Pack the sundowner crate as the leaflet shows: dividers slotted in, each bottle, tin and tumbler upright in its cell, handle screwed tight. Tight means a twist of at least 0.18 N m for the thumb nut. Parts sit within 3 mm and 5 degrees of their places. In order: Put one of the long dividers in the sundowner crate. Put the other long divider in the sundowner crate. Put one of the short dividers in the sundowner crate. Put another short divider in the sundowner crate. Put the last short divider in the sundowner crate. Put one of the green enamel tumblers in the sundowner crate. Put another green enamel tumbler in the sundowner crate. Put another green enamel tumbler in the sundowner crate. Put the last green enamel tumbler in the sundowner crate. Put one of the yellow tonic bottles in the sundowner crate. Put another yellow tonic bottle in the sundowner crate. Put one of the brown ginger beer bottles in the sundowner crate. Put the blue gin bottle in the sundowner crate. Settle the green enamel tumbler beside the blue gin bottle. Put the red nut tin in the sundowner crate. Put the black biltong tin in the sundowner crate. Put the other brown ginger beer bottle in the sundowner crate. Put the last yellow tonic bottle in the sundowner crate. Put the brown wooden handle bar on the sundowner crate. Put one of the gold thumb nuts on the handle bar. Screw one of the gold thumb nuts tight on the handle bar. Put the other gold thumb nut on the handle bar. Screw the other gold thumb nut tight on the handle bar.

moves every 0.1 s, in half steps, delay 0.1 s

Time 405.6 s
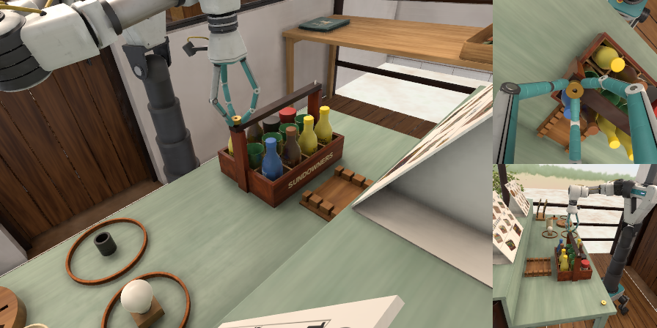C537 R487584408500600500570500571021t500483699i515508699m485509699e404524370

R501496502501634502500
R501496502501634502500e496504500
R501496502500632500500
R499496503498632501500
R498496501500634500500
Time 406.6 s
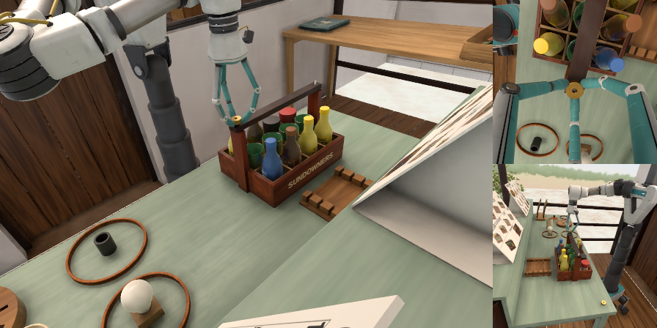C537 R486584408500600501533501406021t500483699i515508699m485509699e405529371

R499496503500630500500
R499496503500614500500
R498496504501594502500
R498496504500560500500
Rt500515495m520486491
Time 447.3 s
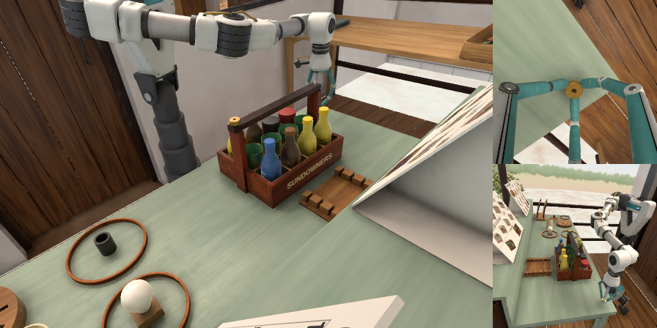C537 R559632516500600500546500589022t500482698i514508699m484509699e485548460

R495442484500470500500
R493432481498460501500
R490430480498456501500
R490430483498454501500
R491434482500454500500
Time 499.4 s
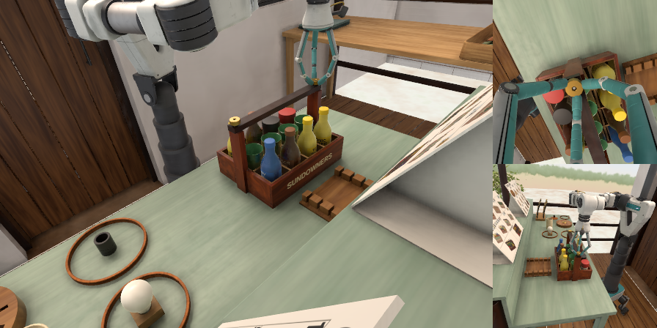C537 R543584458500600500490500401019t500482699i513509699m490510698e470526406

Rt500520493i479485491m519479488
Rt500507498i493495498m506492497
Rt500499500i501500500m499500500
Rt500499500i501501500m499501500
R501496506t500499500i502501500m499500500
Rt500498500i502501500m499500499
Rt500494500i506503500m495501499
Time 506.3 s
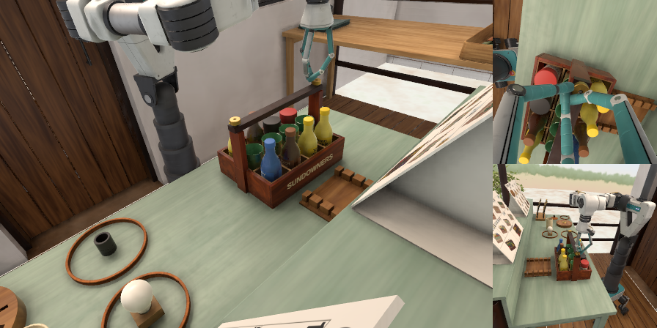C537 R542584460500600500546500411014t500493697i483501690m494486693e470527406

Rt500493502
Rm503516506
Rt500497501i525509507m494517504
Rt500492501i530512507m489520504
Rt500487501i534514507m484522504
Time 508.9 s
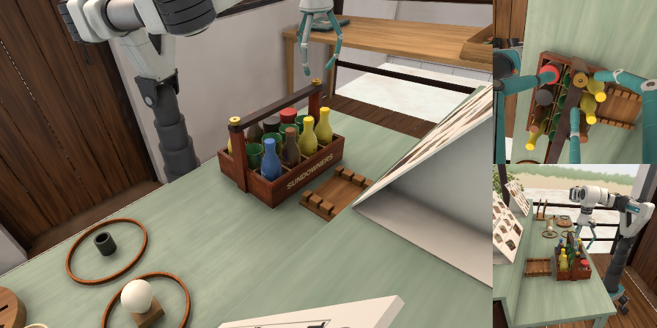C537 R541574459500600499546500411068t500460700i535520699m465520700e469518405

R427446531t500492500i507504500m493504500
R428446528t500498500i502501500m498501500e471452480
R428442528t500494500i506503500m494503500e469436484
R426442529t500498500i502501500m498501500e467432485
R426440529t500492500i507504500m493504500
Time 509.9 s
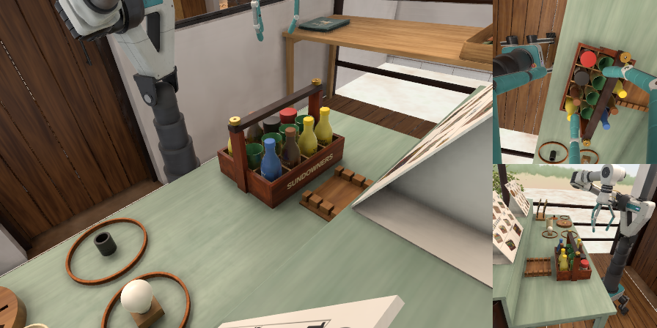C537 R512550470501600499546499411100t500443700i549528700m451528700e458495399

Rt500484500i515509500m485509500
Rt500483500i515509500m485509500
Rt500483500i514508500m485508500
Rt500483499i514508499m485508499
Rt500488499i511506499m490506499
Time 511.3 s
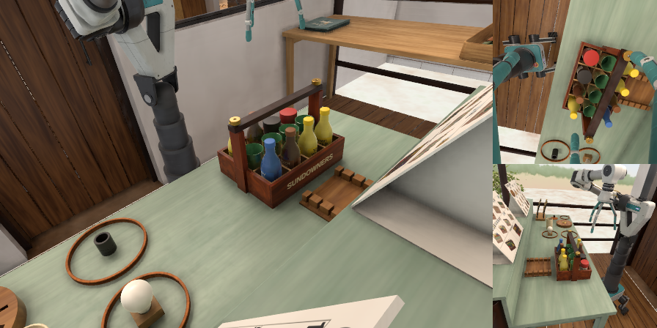C537 R510549470500600500546500411175t500403700i584548699m417548699e458494399

done
